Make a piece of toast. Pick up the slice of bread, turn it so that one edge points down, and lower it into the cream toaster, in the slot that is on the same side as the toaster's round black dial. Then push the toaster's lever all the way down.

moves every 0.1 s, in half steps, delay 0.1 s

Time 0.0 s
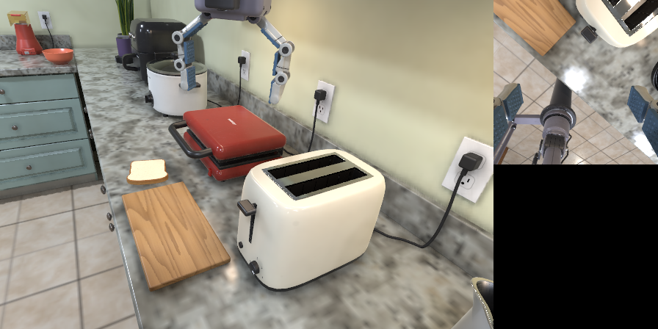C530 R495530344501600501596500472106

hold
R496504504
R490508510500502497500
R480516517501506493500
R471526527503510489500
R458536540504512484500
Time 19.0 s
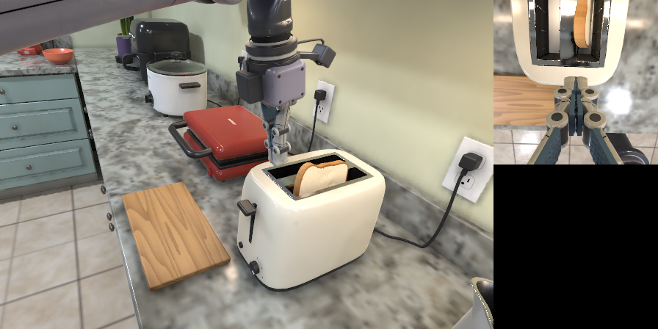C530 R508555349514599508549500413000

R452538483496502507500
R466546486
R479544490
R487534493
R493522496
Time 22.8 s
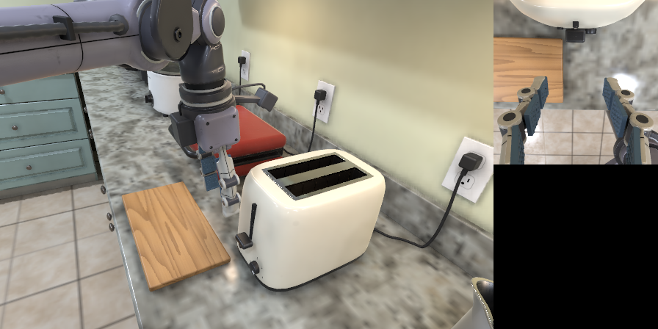C530 R489561340513599507548500412095

R480454489499500501523
R487472493
R493488496
hold
hold
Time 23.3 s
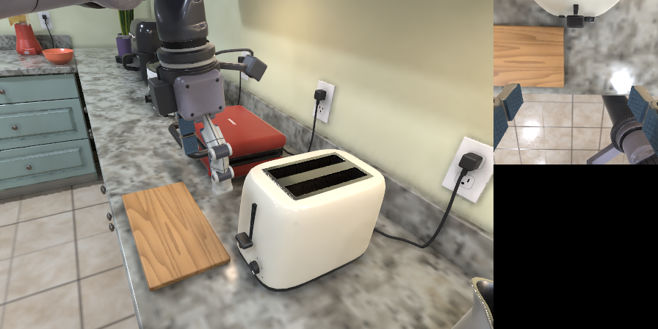C530 R487556339512599506548500413106

hold
hold
hold
hold
hold
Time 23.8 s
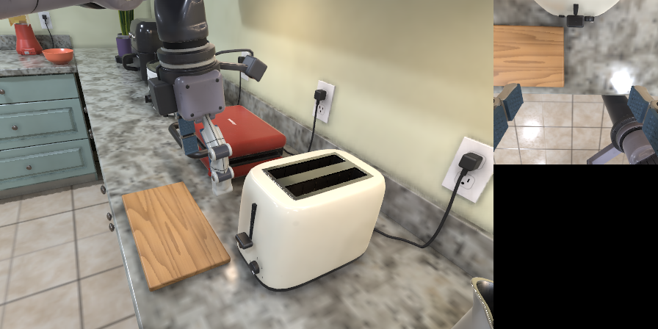C530 R487556339512599506548500413106

hold
hold
hold
hold
hold
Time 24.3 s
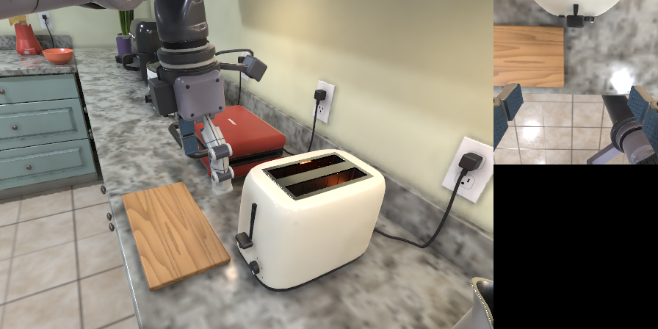C530 R487556339512599506548500413106

done
